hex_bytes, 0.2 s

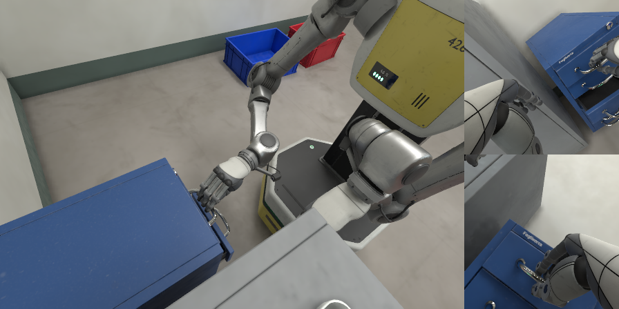R 21 612 299, -54 64 -54, -46 -77 -45, 2, tips 17 44 134, 26 66 137, 7 58 137, -11 61 133. L 231 516 209, 0 100 0, 83 0 56, 104, tips 9 10 133, 25 -112 135, 6 -113 135, -11 -113 131. Camera 1160, 10 79 61, 99 -13 0

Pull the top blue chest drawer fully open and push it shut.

8686BC66C800800800FFF8118DB79B7E576E7D67F57BD7DD7FE7CA7F98048087FE800800800000800800800800800800800800800800800800
